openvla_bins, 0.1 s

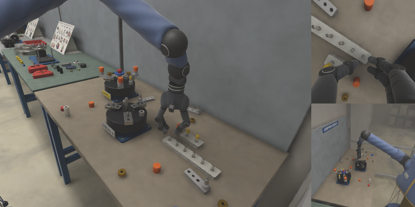R 65 106 797, -5 87 49, -95 -19 24, 24, tips 0 -24 177, 15 22 178, -15 22 178. Base. Camera 540, 5 -88 -48

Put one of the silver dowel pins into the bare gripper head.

128 133 130 128 128 128 34 128 131 128 128 125 128 128 125 128 128 128 128
